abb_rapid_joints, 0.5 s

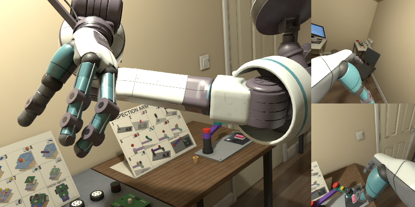R joints 104 106 -81 130 -109 35 -99, 579 -452 282, 34 57 -75, 86 -51 0, 49, tips 22 11 153, 21 105 154, 8 55 93. L joints 126 34 51 119 -97 -62 40, -49 817 583, -8 71 -70, 99 10 0, 119, tips 21 14 152, 30 -130 154, 6 -130 154. Torso joints 440. Base. Camera -489 947 720, 79 -55 -27, -59 -80 -10
T_ROB_R: MoveAbsJ [104.4,105.5,-80.7,129.8,-108.9,34.8,-99.5], vmax, fine, tool0;
T_ROB_R: g_MoveTo 49.0;
T_ROB_R: Set_thumb [21.6,10.6,153.4];
T_ROB_R: Set_index [21.3,105.5,154.5];
T_ROB_R: Set_middle [8.5,54.5,92.8];
T_ROB_L: MoveAbsJ [125.6,33.7,50.9,119.5,-97.2,-61.6,40.2], vmax, fine, tool0;
T_ROB_L: g_MoveTo 119.0;
T_ROB_L: Set_thumb [21.4,13.5,151.9];
T_ROB_L: Set_index [29.9,-129.6,153.6];
T_ROB_L: Set_middle [5.8,-130.1,154.5];
Set_torso [439.9];
Set_base [0.0,0.0,0.0];

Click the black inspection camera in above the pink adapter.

T_ROB_R: MoveAbsJ [106.1,114.6,-84.8,131.6,-117.3,34.3,-88.6], vmax, fine, tool0;
T_ROB_R: g_MoveTo 49.5;
T_ROB_R: Set_thumb [21.7,10.2,153.4];
T_ROB_R: Set_index [21.3,105.7,154.5];
T_ROB_R: Set_middle [8.5,54.7,92.4];
T_ROB_L: MoveAbsJ [125.6,33.7,50.8,119.3,-97.3,-61.8,40.4], vmax, fine, tool0;
T_ROB_L: Set_thumb [21.3,13.5,151.9];
T_ROB_L: Set_index [29.9,-129.5,153.6];
T_ROB_L: Set_middle [5.7,-130.1,154.5];
Set_torso [438.7];
Set_base [0.0,-0.1,0.0];
